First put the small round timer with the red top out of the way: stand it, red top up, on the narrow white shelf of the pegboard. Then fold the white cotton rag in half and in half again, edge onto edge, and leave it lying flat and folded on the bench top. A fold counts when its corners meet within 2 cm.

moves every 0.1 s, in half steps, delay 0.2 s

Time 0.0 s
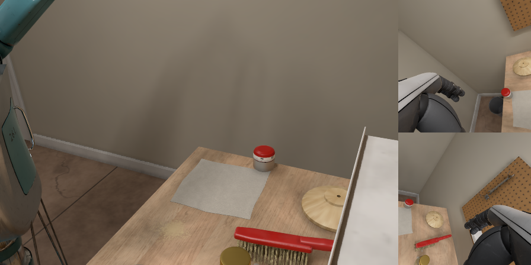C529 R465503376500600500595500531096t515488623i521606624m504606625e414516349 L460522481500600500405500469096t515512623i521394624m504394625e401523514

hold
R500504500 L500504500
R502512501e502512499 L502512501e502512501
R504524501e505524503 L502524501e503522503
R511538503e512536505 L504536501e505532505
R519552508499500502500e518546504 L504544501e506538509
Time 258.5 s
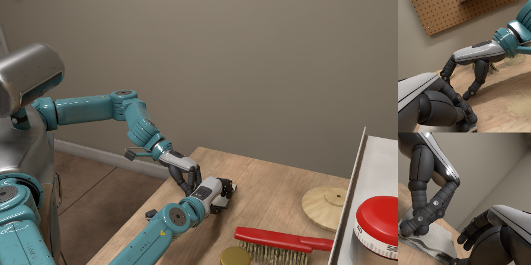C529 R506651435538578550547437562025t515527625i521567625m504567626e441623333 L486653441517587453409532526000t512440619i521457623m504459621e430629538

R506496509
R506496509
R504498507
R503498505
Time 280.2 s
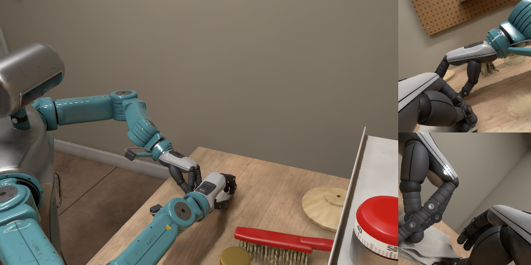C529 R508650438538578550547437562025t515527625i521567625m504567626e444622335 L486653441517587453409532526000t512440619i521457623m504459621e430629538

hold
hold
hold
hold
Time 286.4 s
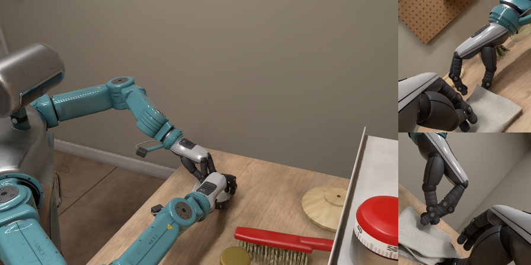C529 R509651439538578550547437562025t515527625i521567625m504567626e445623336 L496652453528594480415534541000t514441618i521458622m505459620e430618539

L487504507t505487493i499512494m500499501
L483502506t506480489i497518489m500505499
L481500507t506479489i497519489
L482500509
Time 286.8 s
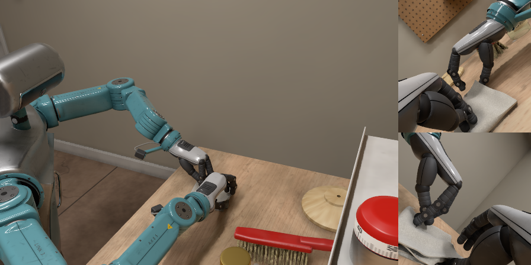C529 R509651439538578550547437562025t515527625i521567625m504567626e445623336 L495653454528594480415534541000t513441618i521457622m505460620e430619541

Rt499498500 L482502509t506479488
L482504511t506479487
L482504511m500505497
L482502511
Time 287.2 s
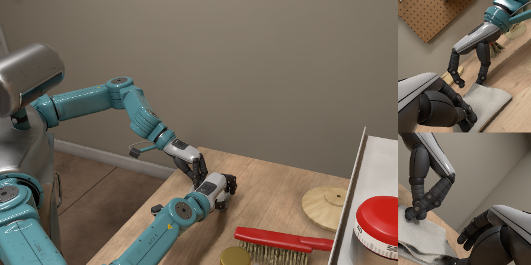C529 R509651439538578550547437562025t515527625i521567625m504567626e445623336 L491653456528594480415534541000t514440619i521455624m505460621e428619544

L482500509
R500504500 L486500508
L491500504
R502502499t500497500
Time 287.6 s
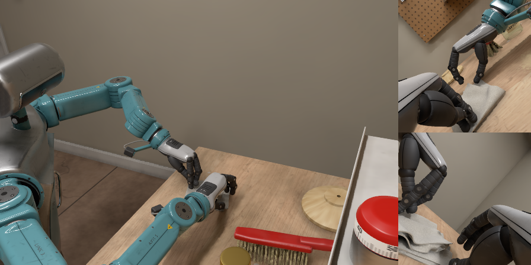C529 R509651439538578550547437562025t515527625i521567625m504567626e445623336 L487654458528594480415534541000t513440619i521455624m505460621e427620547

hold
Lt506479487
hold
R500502500
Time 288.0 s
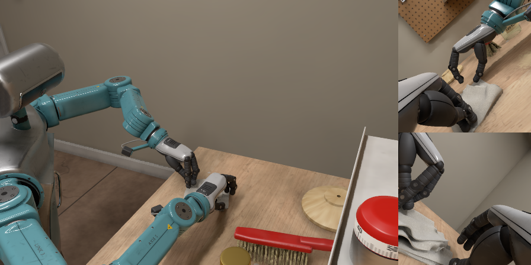C529 R509651439538578550547437562025t515527624i521567625m504567626e445623336 L485654459528594480415534541000t513440619i521455624m505460621e426620548

hold
Rt500496501
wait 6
L500492500
L500482500
L498476501
L498478499e499478498
L503480487
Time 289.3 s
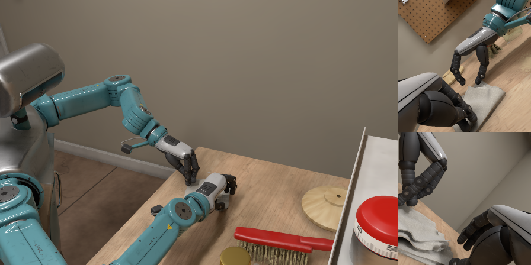C529 R508651439538578550547437562025t515527624i521567625m504567626e445623336 L485651459528594480415534541000t513440619i521455624m505460621e426619548

L510484475502500499500
R502504499 L518486464t502517505i500494501m499490504
Rt500495501 L518488460
R500502500 L517494462t502515505i500496501
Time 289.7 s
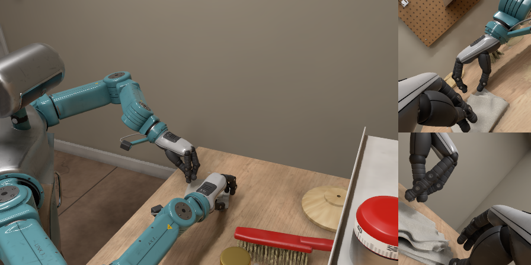C529 R509651439538578550547437562025t515527624i521567625m504567626e445623336 L486647455528594481415534541000t513440619i521455624m505460621e427615545

L517502469t504490494i498512494m500498501
L516512475t505485491i498515492m500499500
L513522478t505488493i498512494m500499501
L512522484499500498500t505488493i498511494
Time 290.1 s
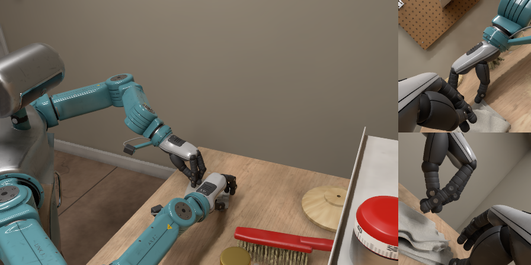C529 R508651439538578550547437562025t515527624i521567625m504567626e445623336 L490646448528594481415534541000t513441618i521457622m505460620e431614537

L510518491t505488492i498511494m500500501
L505518497t505490494i498510495m500498501
L498516501t504491495i498509495e499504502
L491510504t504490494i498510494m500499501
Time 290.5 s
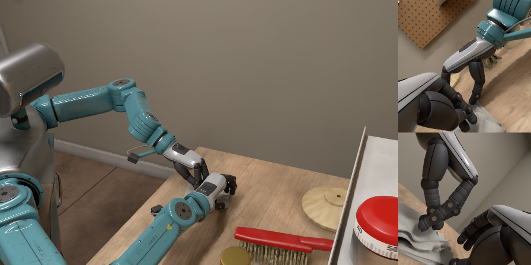C529 R508651439538578550547437562025t515527624i521567625m504567626e445623336 L492651445529594481415534541000t513440617i521458622m505460620e432617534

L486504508t505489493i498511493
L484504508t505486492i498512493m500500501
L484502508t506480490i497517491m500505500
L482500509
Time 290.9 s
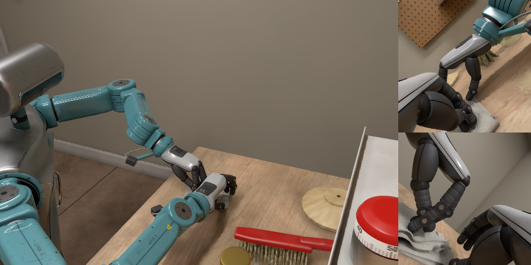C529 R508651439538578550547437562025t515527624i521567625m504567626e445623336 L490653446529594481416534541000t513440617i520458621m505460619e432618535

Rt500495501 L481500507t506480489i497518490m500505499
L481500507t506479487i496521488m500505497
L483500506
L483500506
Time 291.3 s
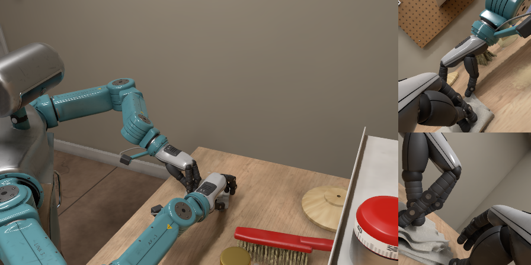C529 R508651439538578550547437562025t515527624i521567625m504567626e445623336 L486653448529594481416535541000t514440619i522455624m505460622e431618538

L483502506
L484502508
L484502508
L482500509
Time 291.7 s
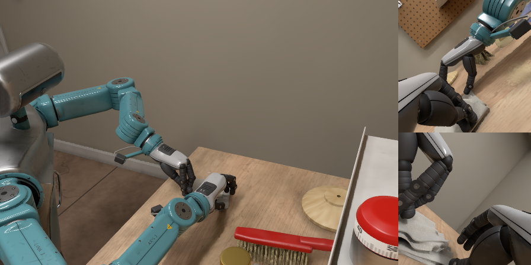C529 R508651439538578550547437562025t515527625i521567625m504567626e445623336 L483653449529594481416534541000t514440619i522454624m505460621e430619540

L484500510
L489500507
Lt501516505i499496501m499490504
Lt501517505i499495501
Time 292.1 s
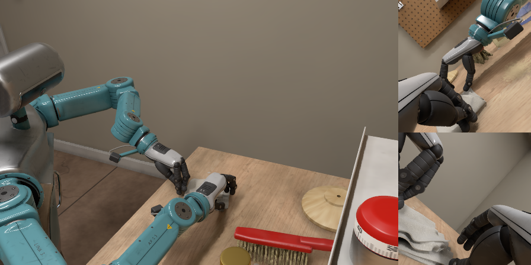C529 R508651439538578550547437562025t515527625i521567625m504567626e445623336 L479653451529594481416534541000t514440619i522454624m505460621e429619543

hold
Lt503501500i499506497m500494503
Lt504491495i498512494m500497501
Lt505489494i498513494m500498501
Lt505488493i498512494m500499501
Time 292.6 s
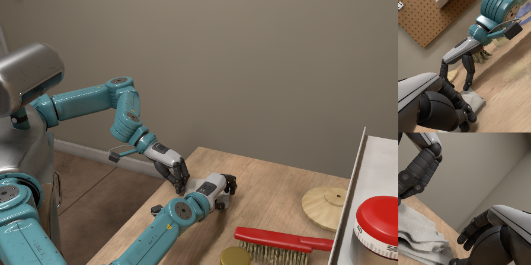C529 R508651439538578550547437562025t515527625i521567625m504567626e445623336 L479653451529594481415534541000t513442618i521455623m505460620e429619543

Lt504490494i498510494m500499501
Lt504493496i498509495m500498502
Lt504492496i499509495
Rt500495500 Lt505490494i498510495m500499501
Lt504491495i498510495m500498501
Lt504492495i499509495
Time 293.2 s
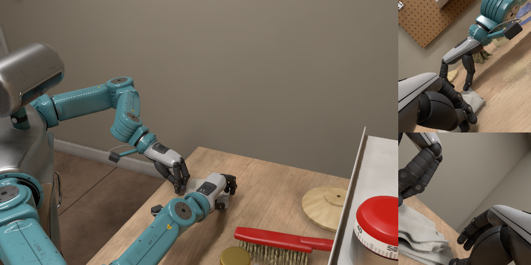C529 R508651439538578550547437562025t515527625i521567625m504567626e445623336 L479653451529594481415534541000t513440618i521457622m505460620e429619543

Lt504493496i498509495
Lt505491495i498510495
L498492501t505488493i498512494m500500501
L498484499t505489493i498511494m500499501e500482500
Rt500495501 L498478499t504493496i498509495m500498502
L501478498t504495497i498508496m500497502
L512482491t505491495i499510494m500498501
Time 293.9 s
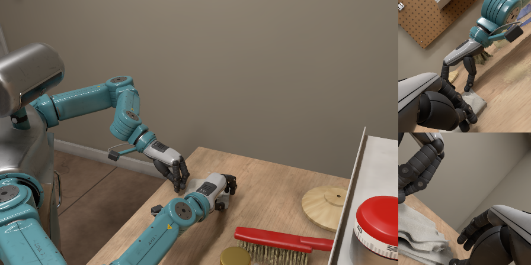C529 R508651439538578550547437562025t515527624i521567625m504567626e445623336 L479651451529594481416534541000t513439617i521457623m505460620e429617543

L525486483i498510494
L536490478i497509495m500499501
Rt500495502 L541492477498500501500t505487492i498513493m500501500
L541498481
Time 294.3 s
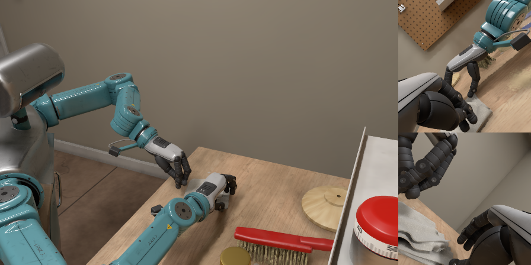C529 R508651439538578550547437562025t515526624i521567625m504567626e445623336 L481647449529594481415534541000t514439617i521458622m505459619e429615541

L535506485t505491495i498511495m500499501
L529516490t505494497i499508496m500498502
L523522492t504496498i499507496m500497502
L517520495t504498499i499507496
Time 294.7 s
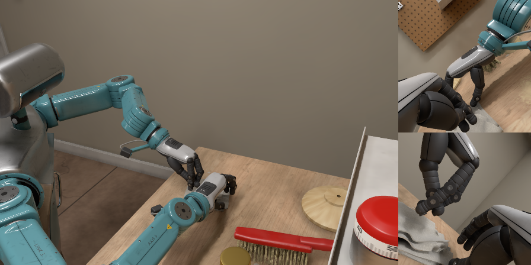C529 R508651439538578550547437562025t515527625i521567625m504567626e445623336 L489647445528594480415534541000t513439617i521457622m505460619e432615535

R502502499t501495500 L512518499t505494497i500509495m500498502e501504496
L506516500t506490494i499512494m500499501
Rt500495500 L501516502
L491514504t505492496i499510495
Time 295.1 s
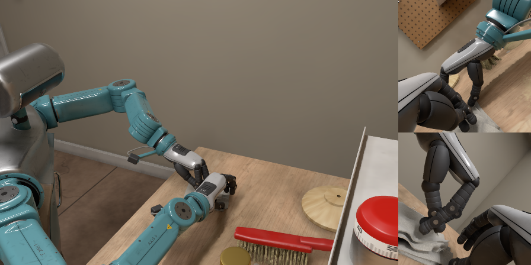C529 R508651439538578550547437562025t515527625i521567625m504567626e445623336 L493651444528594480415534541000t513439617i520457622m505460619e433618533

L484508508t506483491i497518490m501505499
L480504509t506481490i497519489
L482502509
L482500509t507480489
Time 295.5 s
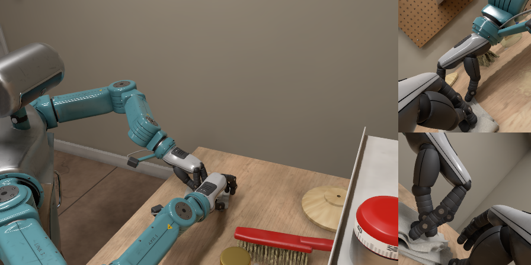C529 R509651439538578550547437562025t516526624i521567625m504567626e445623336 L491653445529594480415535541000t513439617i521457623m505460620e432619534

L480500509t507480488m501505497
Rt499496501 L480502509
L482502509
L481502507
